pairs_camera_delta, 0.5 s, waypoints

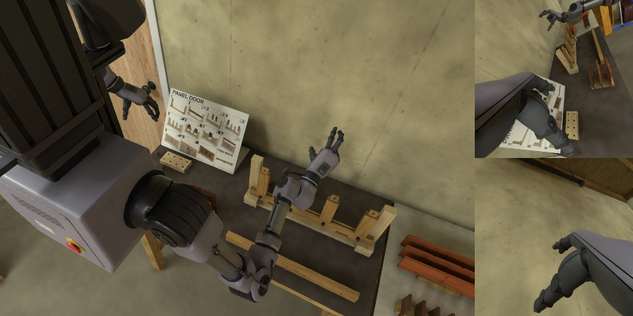R 303 -61 1064, 25 -67 70, 58 -48 -66, 96, tips 15 -12 123, 26 105 125, 5 107 125, -11 40 66, -27 37 59. L -369 -155 1157, -3 67 74, -100 2 -6, 96, tips 15 12 123, 26 -105 124, 5 -106 125, -16 -106 122, -40 -102 103. Base. Camera 1141, 2 -67 -74

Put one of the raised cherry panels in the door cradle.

R: position x=-89 y=+35 z=+91 rotation rx=-24.3 ry=-19.7 rz=-16.9 thumb thumb_x=+0 thumb_y=+0 thumb_z=+0 index index_x=+0 index_y=+0 index_z=+0 middle middle_x=+0 middle_y=+0 middle_z=+0 ring ring_x=+0 ring_y=+0 ring_z=+0 little little_x=-1 little_y=+0 little_z=-1 | L: position x=+0 y=+0 z=+0 | base forward=+0 left=+0 turn_left=+0.0
